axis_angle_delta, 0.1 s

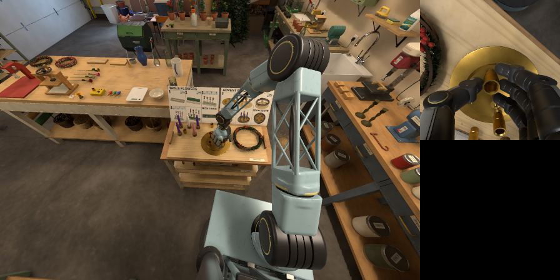R 594 273 84, 0 0 -100, -68 73 0, 23, tips 0 -22 176, 30 16 177, 0 24 178, -30 17 177. Camera 9 220 965, 55 13 -83, 23 -97 0

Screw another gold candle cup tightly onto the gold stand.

position: -0.1 0.0 -0.1; rotation: 0.00 0.00 -1.00 28.0; gripper: 0.8; thumb: 0.0 0.4 -0.2; index: 0.0 0.1 0.0; middle: 0.0 -0.7 -0.2; ring: 0.0 0.0 0.0
